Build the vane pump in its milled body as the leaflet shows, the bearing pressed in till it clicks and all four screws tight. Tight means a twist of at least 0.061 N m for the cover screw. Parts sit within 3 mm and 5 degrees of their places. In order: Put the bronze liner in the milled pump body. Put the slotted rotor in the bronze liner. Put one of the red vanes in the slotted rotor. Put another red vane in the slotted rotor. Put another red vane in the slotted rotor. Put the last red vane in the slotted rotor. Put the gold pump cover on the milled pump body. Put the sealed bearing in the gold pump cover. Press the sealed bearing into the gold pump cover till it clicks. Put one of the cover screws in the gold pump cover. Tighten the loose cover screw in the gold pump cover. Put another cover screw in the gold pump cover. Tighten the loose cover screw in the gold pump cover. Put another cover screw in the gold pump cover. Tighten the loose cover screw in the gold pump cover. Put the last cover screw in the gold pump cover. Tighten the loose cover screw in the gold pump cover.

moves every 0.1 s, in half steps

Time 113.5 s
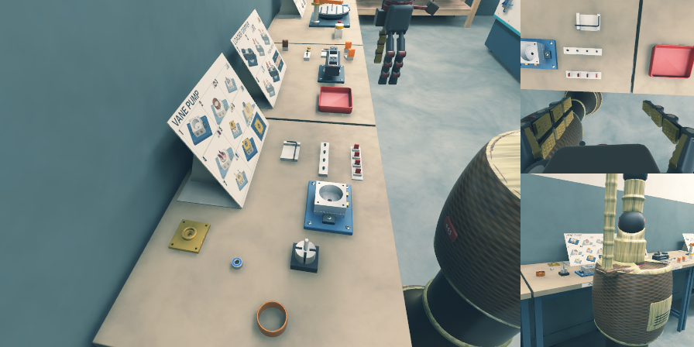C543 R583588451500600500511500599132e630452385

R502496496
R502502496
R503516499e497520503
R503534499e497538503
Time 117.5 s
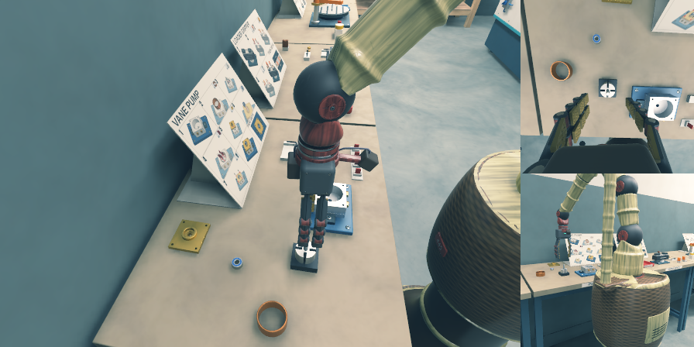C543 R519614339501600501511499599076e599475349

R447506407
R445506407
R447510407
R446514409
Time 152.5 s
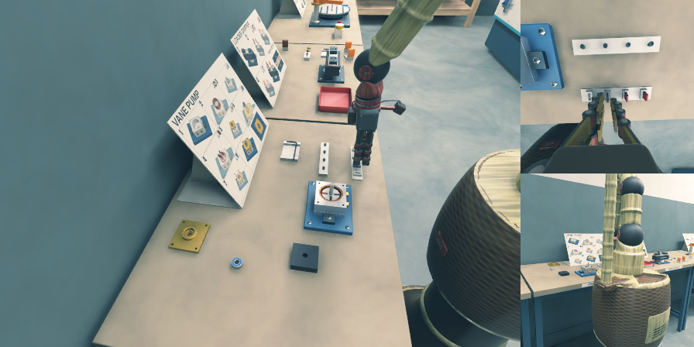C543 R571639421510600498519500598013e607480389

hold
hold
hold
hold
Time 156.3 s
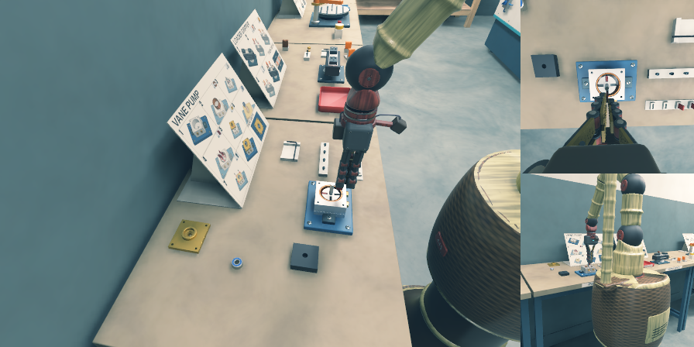C543 R548622380500600500518500598003e611471364

R501498503
hold
hold
hold
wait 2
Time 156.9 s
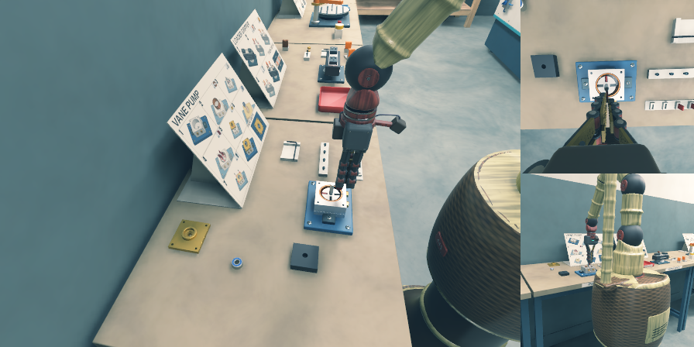C543 R548623380500600500518500598003e611471364

R503506499499498502500
R503514499
R502520501
R501520503
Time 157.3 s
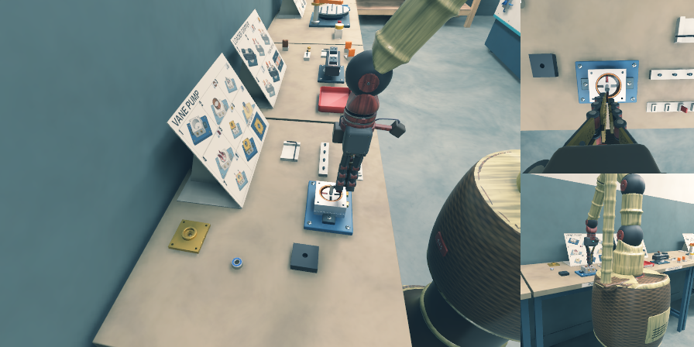C543 R548625380500600500517500599003e609473365

R502520501
R502522501
R500518500
R500514500
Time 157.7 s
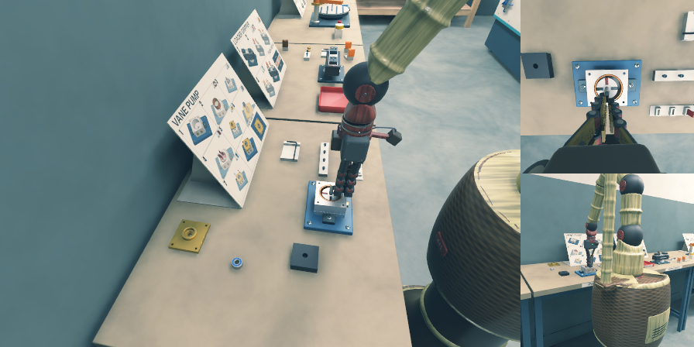C543 R547631380500600500517500599003e606475366

hold
hold
hold
R502498501500500500510
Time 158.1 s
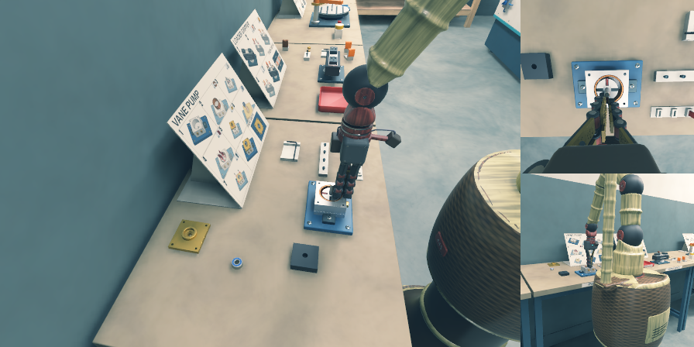C543 R547631380500600500517500599003e605475366

R502498501500500500507
hold
hold
hold
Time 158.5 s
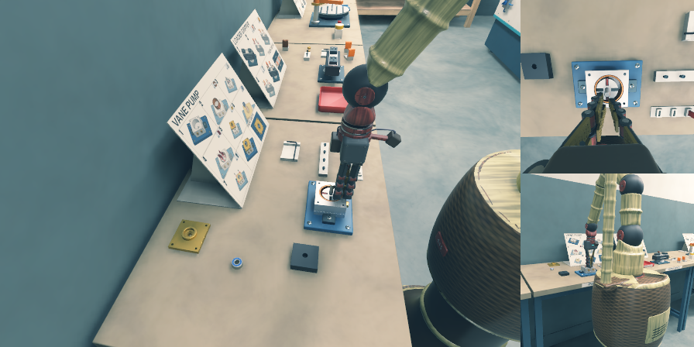C543 R547631380500600500517500599015e605475366

hold
hold
hold
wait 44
R502496501
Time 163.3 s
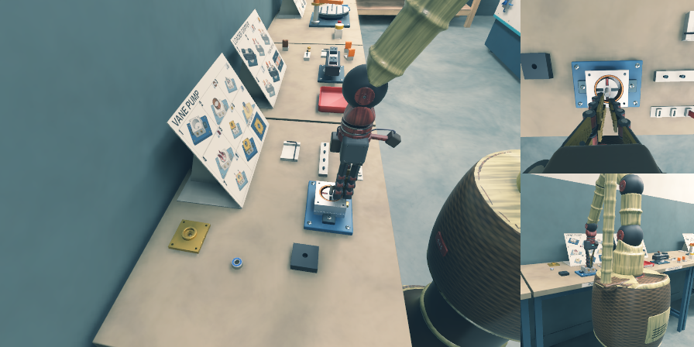C543 R547631380500600500517500599012e605475366

R502486501
R504468502
R504448502
R507434509
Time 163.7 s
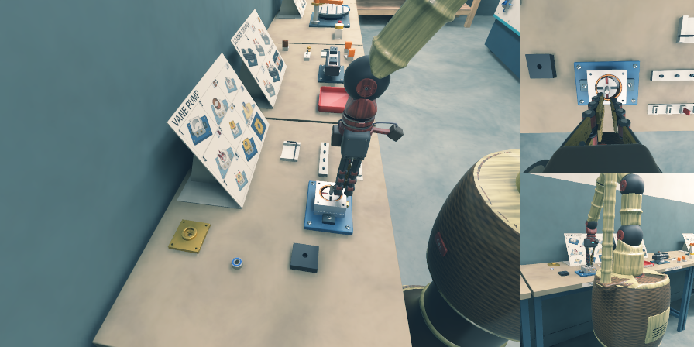C543 R547625380499600500517500599013e609472365

R513430522
R521444545
R529472566499500502500
R535500583501502503500
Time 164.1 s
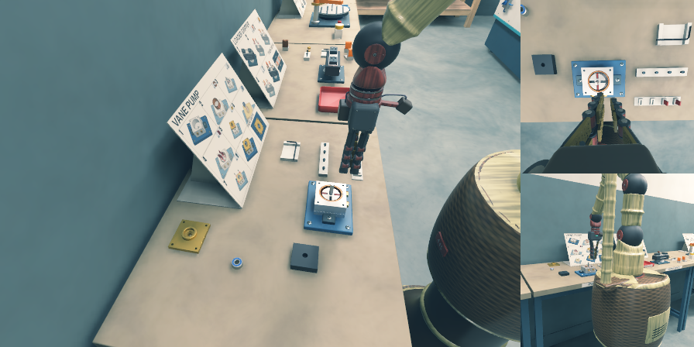C543 R551615388498600499517501599013e619468366

R539518591503502503500
R542528595502502505500
R544532593502502505500
R544532593504502506500
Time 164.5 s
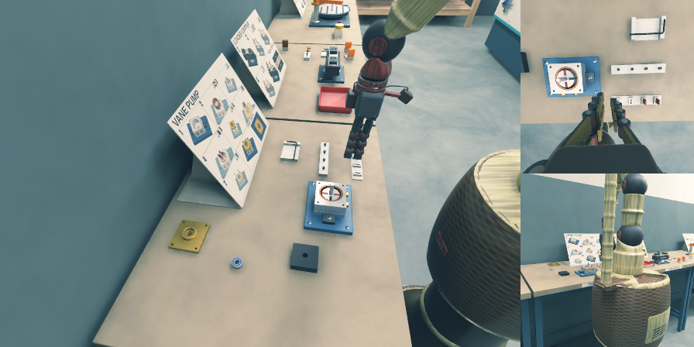C543 R559620408495600499518502598013e619470374

R542530593504502506500
R541530586505500504500
R536528577503500503500
R527528561
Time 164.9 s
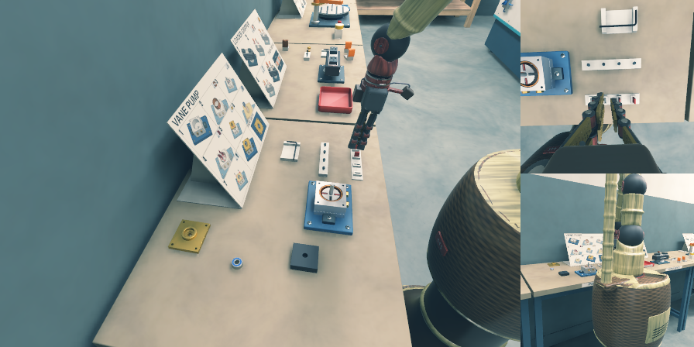C543 R567627426491600500519501598013e619473384

R521532539504502502500
R511530520
R507522505
R502510501
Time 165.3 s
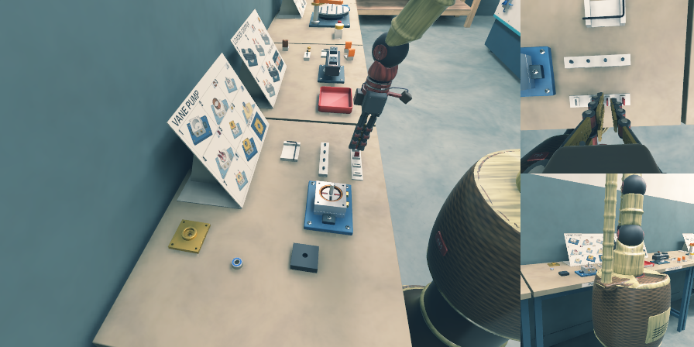C543 R569633432490599501520501598013e617477389

hold
hold
hold
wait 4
R502498496
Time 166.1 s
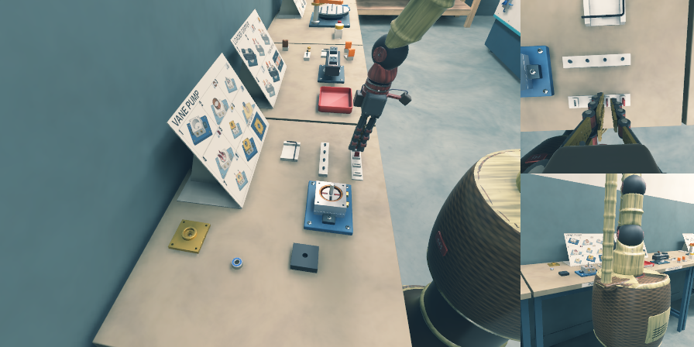C543 R569634432490599502520500598013e617477389

hold
hold
R502496496
hold
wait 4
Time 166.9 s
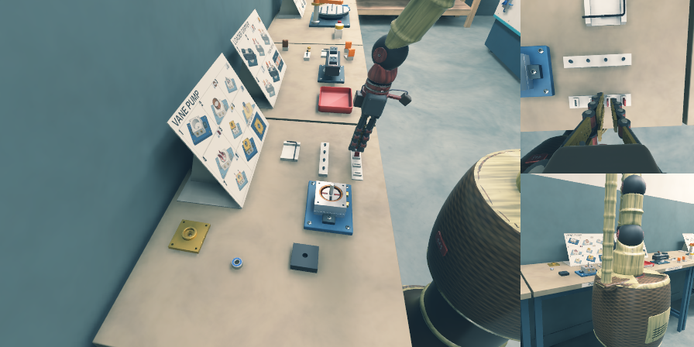C543 R569634431490600502520500598013e617477389

R501502498
R501510498
R501516498
R502518501
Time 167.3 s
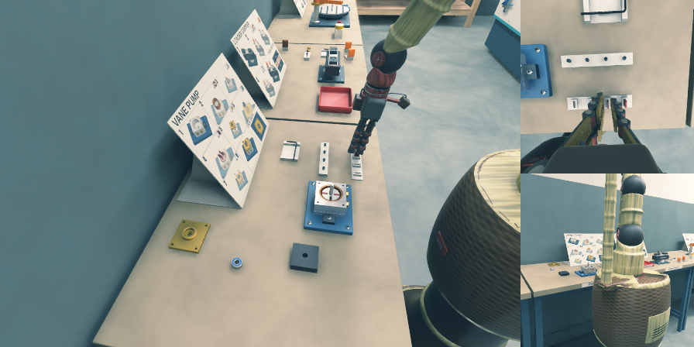C543 R569636431490600502520500598013e615479391

R502514501
R501508498
R502502496
hold
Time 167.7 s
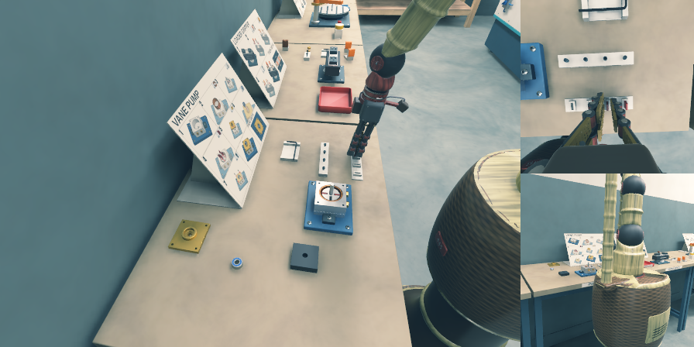C543 R569639431490600502520500598013e614480392

hold
R503496499500500500487
hold
hold
hold
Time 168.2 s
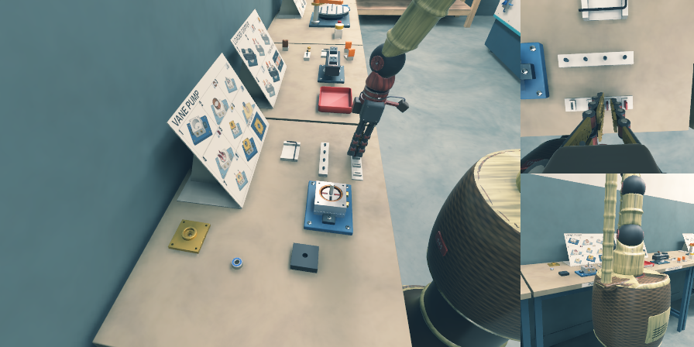C543 R569639432490600502520500598013e614480392

hold
hold
hold
hold
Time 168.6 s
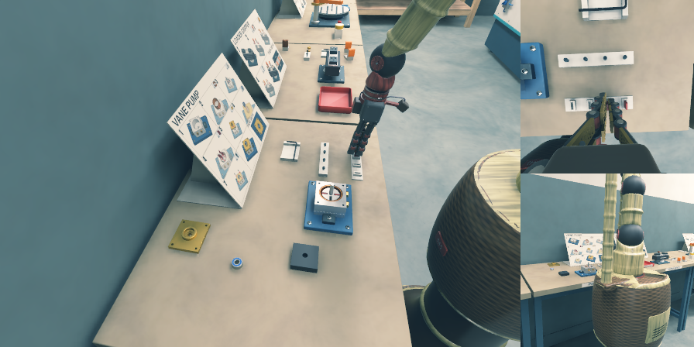C543 R569639432490600502520500598003e614480392

hold
hold
R501488498
R500478496
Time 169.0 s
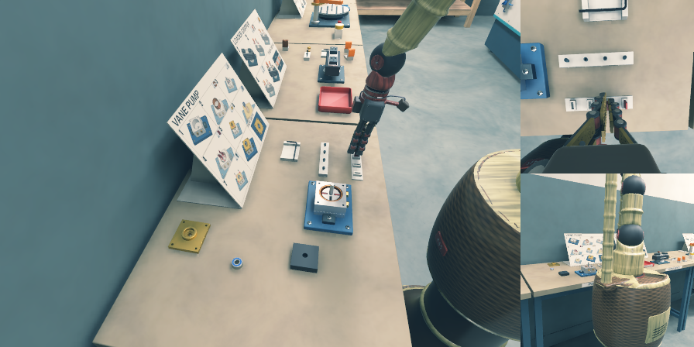C543 R569638432490600502520500598003e614480392

R493466484500508500500
R484460470499520497500
R469460449499542497500
R459466430497562497500
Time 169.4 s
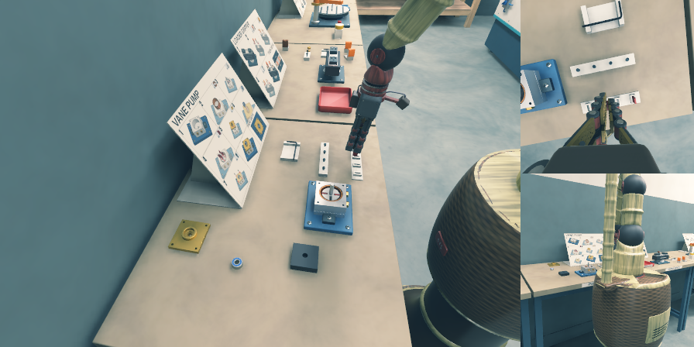C543 R564631424492600504541500591003e616476385

R455468424497576497500
R457468426495582496500
R459468430494584498500
R459470431492586499500
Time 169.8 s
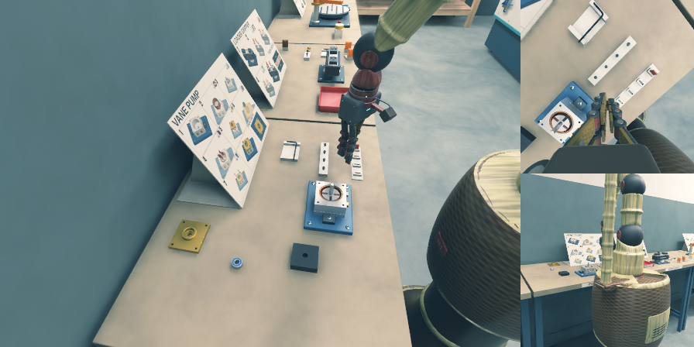C543 R555624409498600505585499553003e613473376

R459470430492586499500
R458470429492584499500
R461470432493572501500
R464474440495558502500
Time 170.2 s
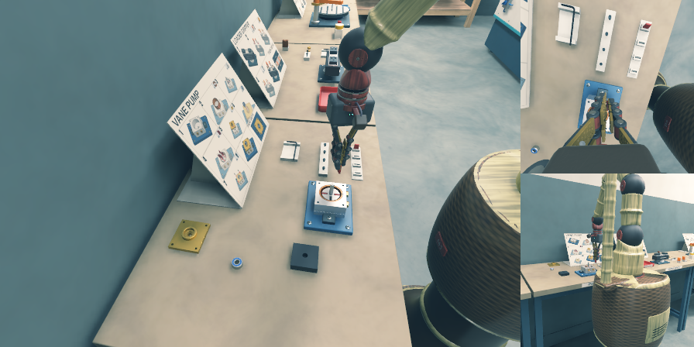C543 R546619394500600502600500500003e612471369

R472480452495542502500
R479490466496528500500
R490510483497514501500
R498526495
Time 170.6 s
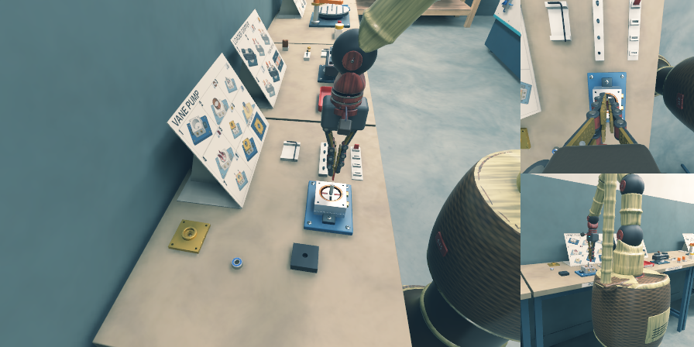C543 R542619388500600500598500483003e610471367

R503528499
R502516501
R502506501
hold
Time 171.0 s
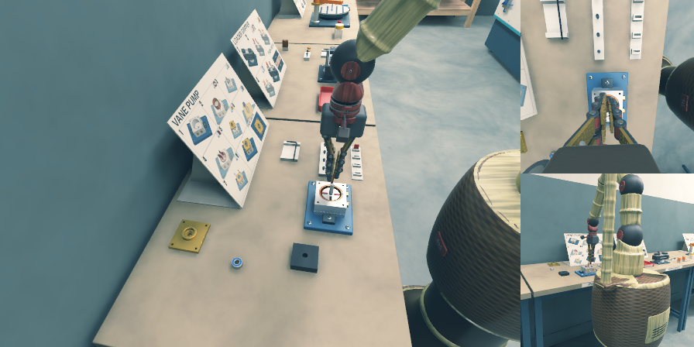C543 R542623388500600500599500483003e607473368

hold
hold
hold
hold
hold
R504498502
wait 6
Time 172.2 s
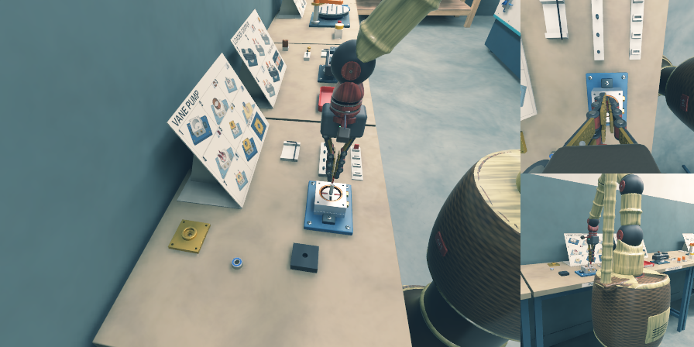C543 R542623388500600500599500483003e607473368

R502506501500506500500
R500514500500510500500
R500518500
R500518500
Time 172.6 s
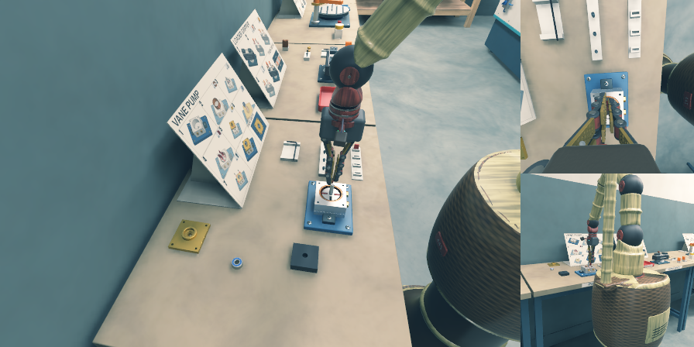C543 R542625388500600500598500478003e605475368

R503520499
R503520499
R503518499
R503514499
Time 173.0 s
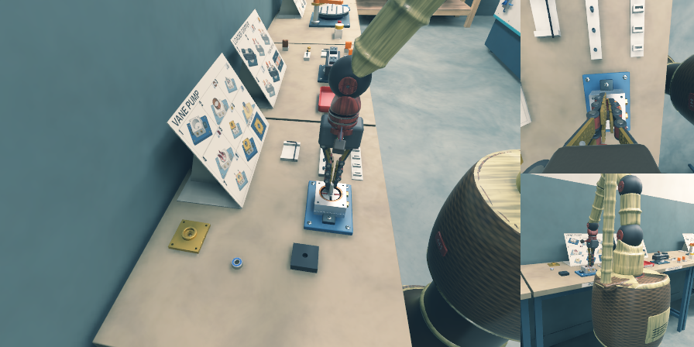C543 R542630388500600500598500479003e602477369

R503506499
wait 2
R502498501500500500510
R502498501500500500507
hold
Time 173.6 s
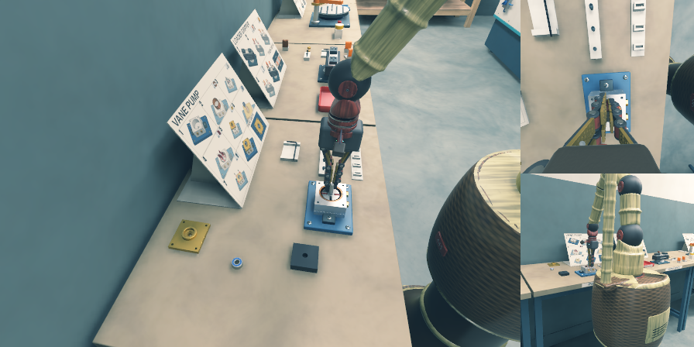C543 R542631388500600500598500479003e601477369

hold
hold
hold
hold
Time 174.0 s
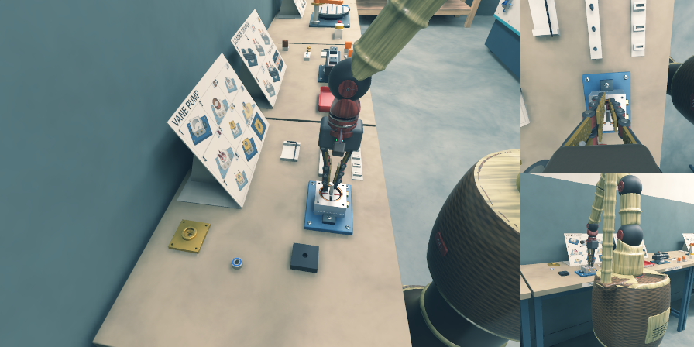C543 R542631388500600500598500479012e602477369

hold
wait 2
R502494501
R502484501
R504464502
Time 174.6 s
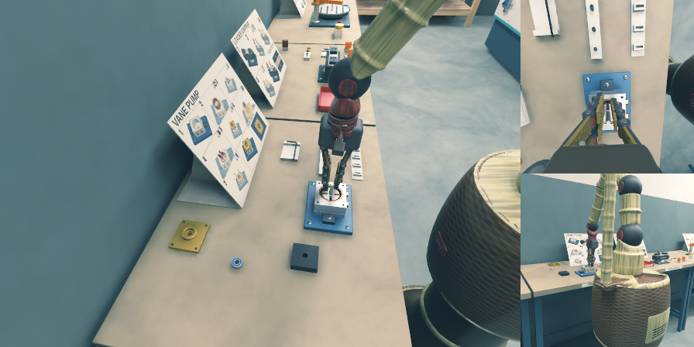C543 R542630388500600500598500479013e602477369

R506442502
R510430513500498500500
R517428528500494500500
R529450551498478499500
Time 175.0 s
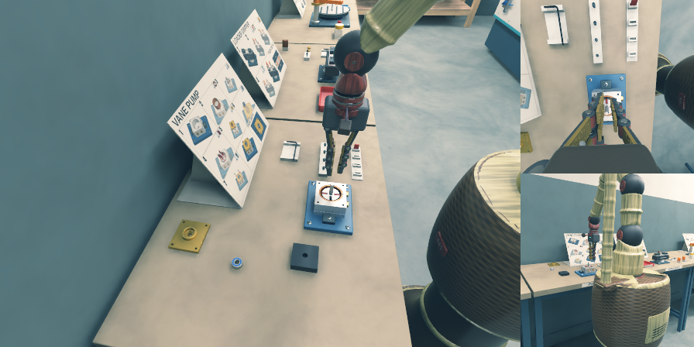C543 R544617391499600500598501481013e612471368

R539480574499452497500
R546508590501430498500
R549524593503416499500
R550528589503410499500
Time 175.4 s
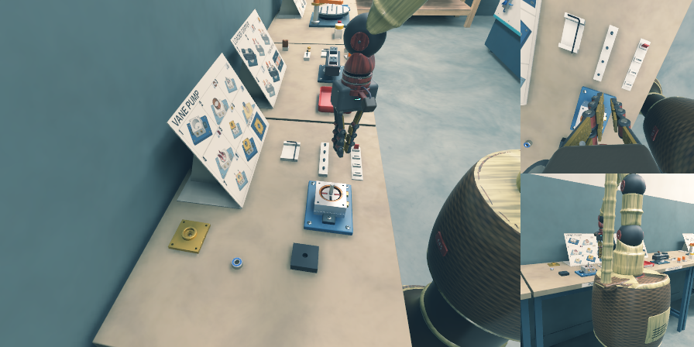C543 R552617408500600499597501526013e615471374

R549528587503408499500
R549528587503406499500
R551530588503406499500
R547528586503414499500
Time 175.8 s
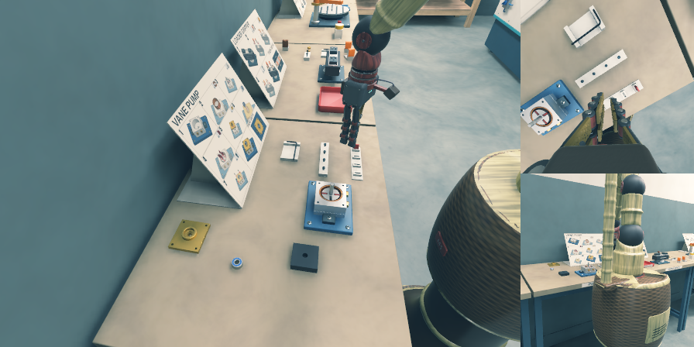C543 R562623426500600499559501580013e615474384

R545526581503426499500
R538528565503446499500
R527532545503466499500
R515532526503482499500
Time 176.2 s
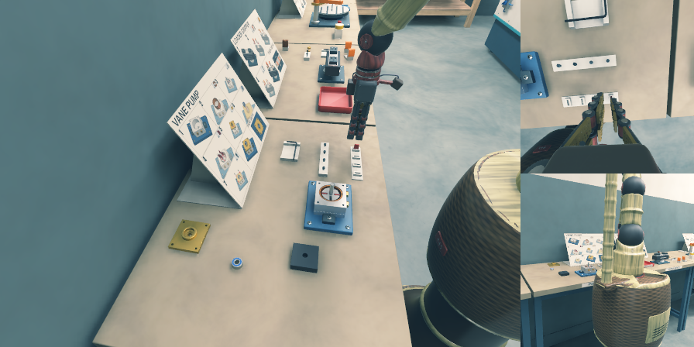C543 R569629439500600499524501597013e614478394

R507524509
R504514502
R503504497502500501500
hold
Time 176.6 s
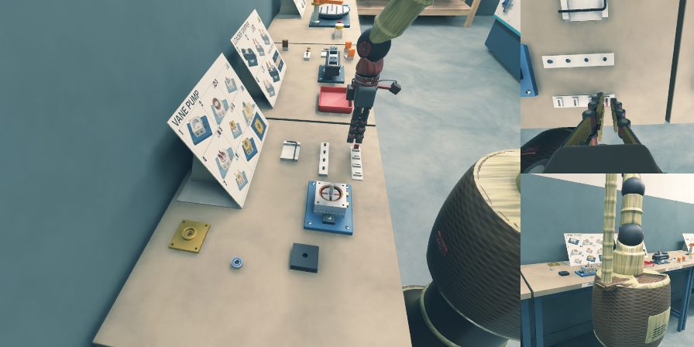C543 R570634442500600499519501598013e613480396

hold
hold
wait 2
R501496498
R502496496
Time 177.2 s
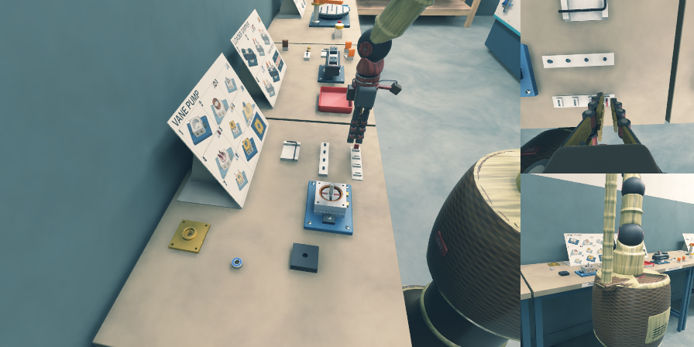C543 R570634442500600500519500598013e613480396

hold
R502496496
hold
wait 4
R501502498
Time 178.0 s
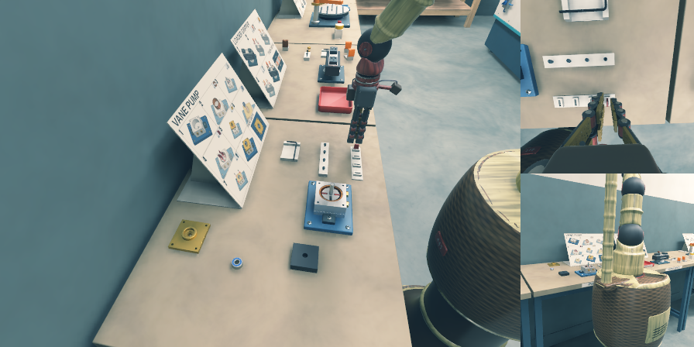C543 R570634442500600500519500598013e613480396

R501510498
R503516499
R503518499
R503516499
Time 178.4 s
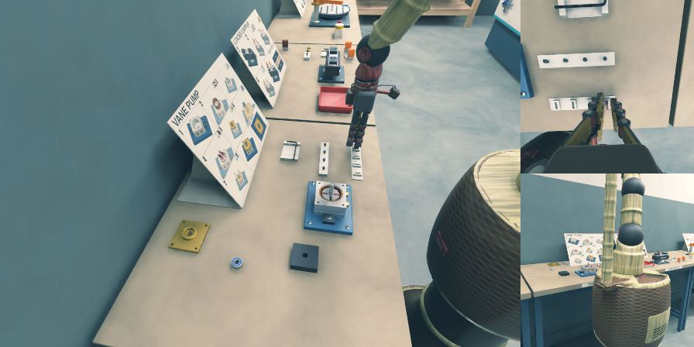C543 R570638442500600499519500598013e611482398

R502510496
R502502496
hold
hold
R503496499500500500487
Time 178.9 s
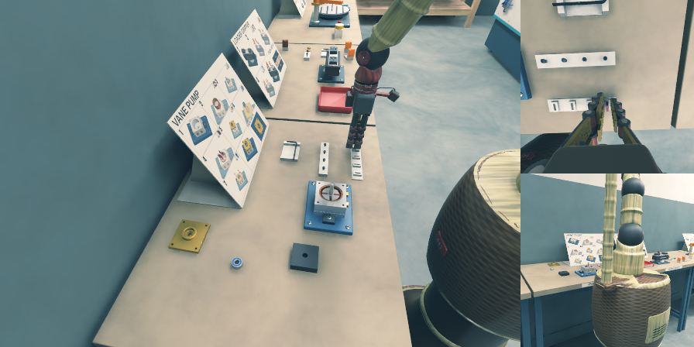C543 R570639442500600500519500598013e610483398

hold
hold
hold
hold
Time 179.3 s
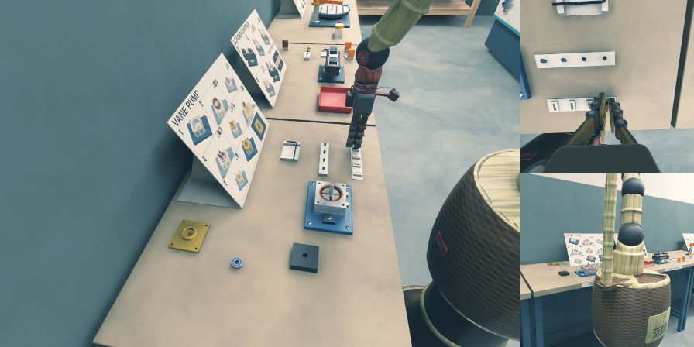C543 R570639442500600500519500598004e610483398

hold
hold
hold
hold
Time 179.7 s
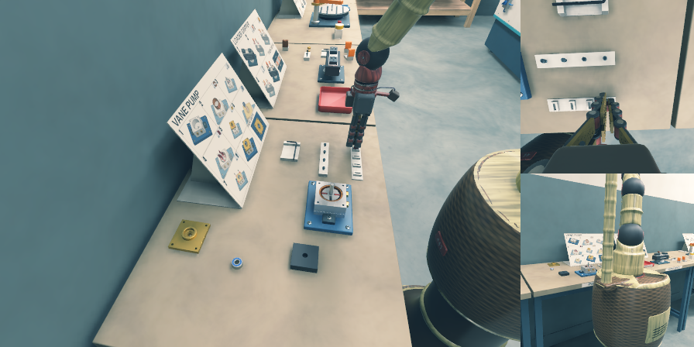C543 R570639442500600500519500598003e610483398

hold
R502488496
R500476494
R494464483502494501500
R486460464500484500500
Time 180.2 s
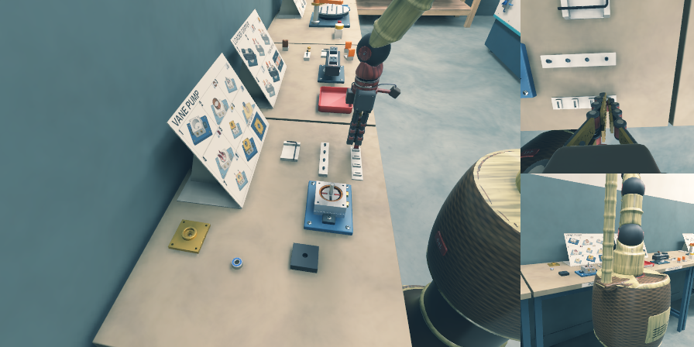C543 R570636441500600500519500598003e612481396

R473458439500468500500
R464460418500452500500
R458462405500438500500
R458460401498430499500
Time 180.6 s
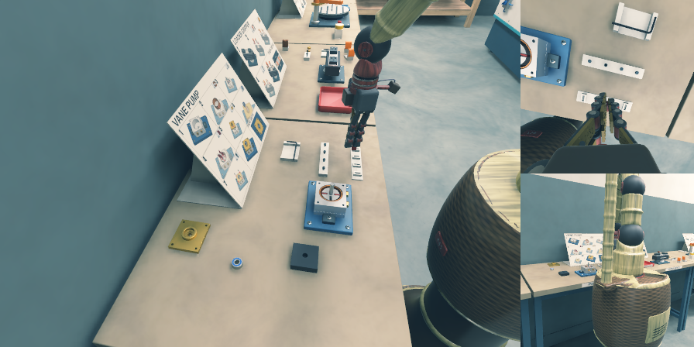C543 R562627425500600501486499599003e613475384

R458460401497424501500
R458460401497420501500
R456460402497418501500
R456460402498420499500
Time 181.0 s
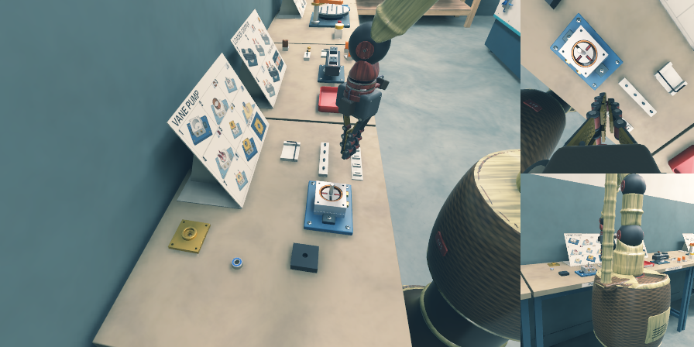C543 R553619404500600501434499575003e615471373

R456460402498422499500
R457460403496428500500
R461464409496440500500
R466476419497452501500
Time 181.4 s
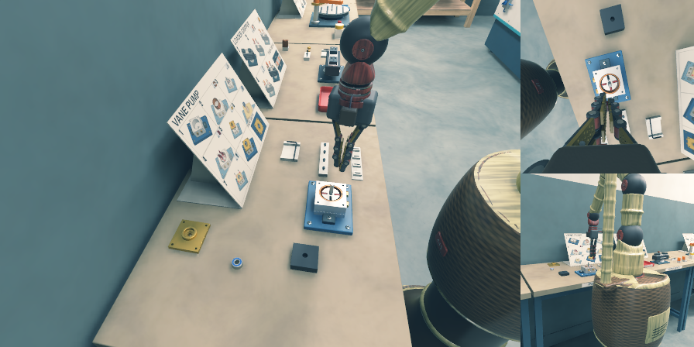C543 R545612387500600501408500538003e616468364

R472504437497468501500
R479530455497482501500
R490546477
R499548493
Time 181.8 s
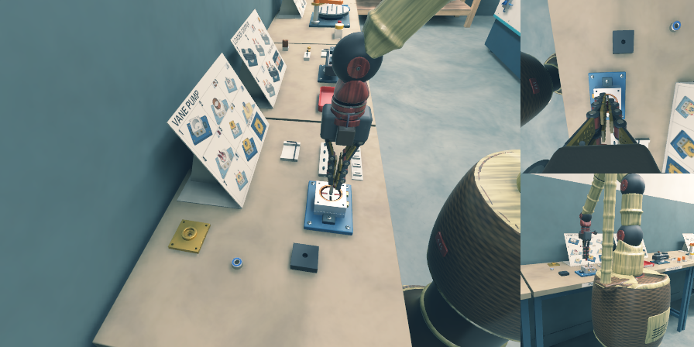C543 R539615374500600501402500518003e610471361

R502536501
R503522503
R504508502
R502500501
